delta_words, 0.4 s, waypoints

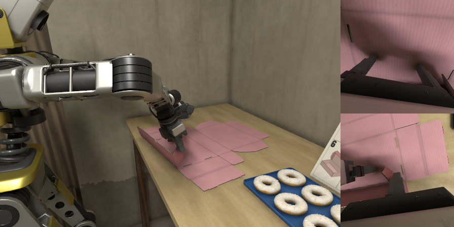R 21 406 795, 30 94 16, 47 0 -88, 0. L -6 462 946, 0 100 0, 32 0 -95, 110. Base. Camera 477, -2 32 95, 100 5 0

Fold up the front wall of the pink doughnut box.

R left 30 down 10 away 7 L down 4 tipaway 0 open 1 B500500500
